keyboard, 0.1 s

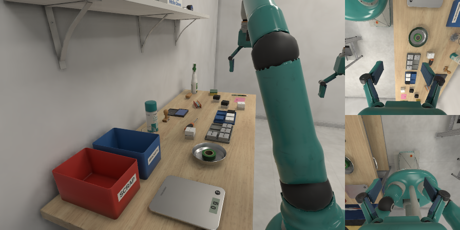R 548 220 608, 0 100 0, 93 0 -37, 96. L 256 135 688, 1 100 0, -93 1 37, 88. Camera 522, -1 39 92, 100 3 0

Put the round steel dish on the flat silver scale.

L> a11 f13 w5 x40
